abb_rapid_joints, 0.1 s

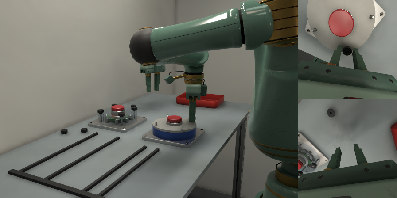R joints 95 25 -101 63 -115 94 -150, 602 -199 922, 0 0 -100, -34 -94 0, 36. L joints 86 14 -101 113 105 -99 151, 345 5 884, 0 0 -100, 35 -94 0, 31. Torso joints 326. Base. Camera 5 981 1195, 45 -86 -24, -89 -46 0
T_ROB_R: MoveAbsJ [94.8,25.2,-100.7,63.0,-114.7,93.9,-150.4], vmax, fine, tool0;
T_ROB_R: g_MoveTo 35.6;
T_ROB_L: MoveAbsJ [86.4,13.8,-100.8,112.5,104.9,-98.8,151.4], vmax, fine, tool0;
T_ROB_L: g_MoveTo 30.9;
Set_torso [326.0];
Set_base [0.0,0.0,0.0];

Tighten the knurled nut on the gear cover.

T_ROB_L: MoveAbsJ [86.3,13.7,-100.8,112.4,104.9,-98.8,151.6], vmax, fine, tool0;
T_ROB_L: g_MoveTo 0.0;
Set_base [-0.1,0.0,0.0];
